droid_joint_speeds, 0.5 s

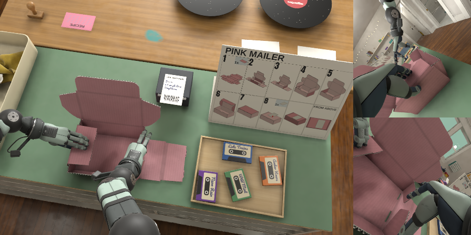R joints 150 -1 25 122 32 9 25, 507 -137 88, 8 -2 -100, 97 -22 8, 81, tips 3 -23 96, 17 58 108, 4 125 89, -15 119 85. L joints 110 30 48 74 1 -57 -98, 545 77 74, -4 -29 -96, 12 95 -30, 45, tips 14 -31 104, 16 -88 105, 4 -91 105, -11 -90 102. Torso joints 618. Base. Camera 224 -263 1100, 38 0 -92, 1 -100 1

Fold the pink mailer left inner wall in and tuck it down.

[-0.09, 0.05, -0.02, -0.18, -0.06, -0.30, -0.11, 0.00, 0.000, 0.000, 0.000, 0.000, 0.000, 0.000, 0.000, 0.000, 0.000, 0.000, 0.000, 0.000, 0.00, 0.00, 0.00, 0.00, 0.00, 0.00, 0.00, 0.48, 0.000, 0.000, 0.000, 0.000, 0.000, 0.000, 0.000, 0.000, 0.000, 0.000, 0.000, 0.000, 0.000, 0.000, 0.000, 0.000]
